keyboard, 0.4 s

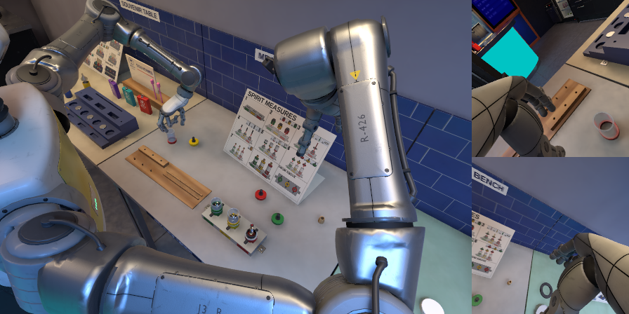R 184 391 435, 0 100 0, 87 0 49, 104, tips 9 -10 133, 25 112 135, 7 113 135, -11 113 131. L -257 743 907, 0 100 -1, 84 0 55, 57, tips 13 -14 134, 26 -87 136, 7 -88 135, -11 -43 71. Base. Camera 892, 0 72 70, 100 -1 0

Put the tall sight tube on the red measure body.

L> a35 f22 w56 q10
